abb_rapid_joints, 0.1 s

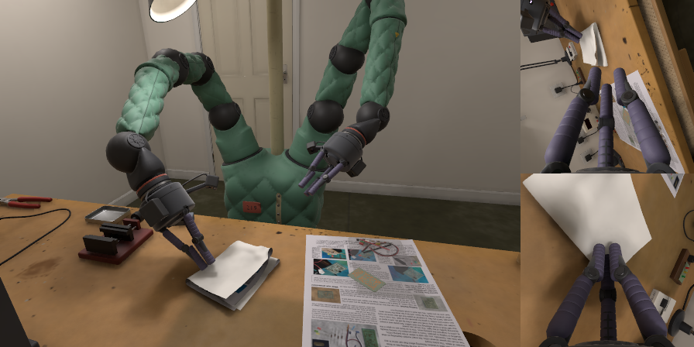R joints -6 24 54 46 28 46 2, 649 31 791, 18 65 -74, 20 71 67, 7. L joints 25 -5 16 139 -85 -35 137, 431 183 849, 65 -54 -53, -64 -2 -76, 18. Torso joints 29. Camera 1033 260 1120, -89 -28 -36, -28 96 -4
T_ROB_R: MoveAbsJ [-6.2,23.8,54.2,45.5,27.5,46.4,2.1], vmax, fine, tool0;
T_ROB_R: g_MoveTo 7.2;
T_ROB_L: MoveAbsJ [24.6,-4.9,15.7,138.9,-84.7,-34.6,137.4], vmax, fine, tool0;
T_ROB_L: g_MoveTo 18.2;
Set_torso [29.2];

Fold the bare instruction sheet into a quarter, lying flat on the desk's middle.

T_ROB_R: MoveAbsJ [-6.3,23.3,52.2,45.3,26.3,48.8,3.9], vmax, fine, tool0;
T_ROB_R: g_MoveTo 8.6;
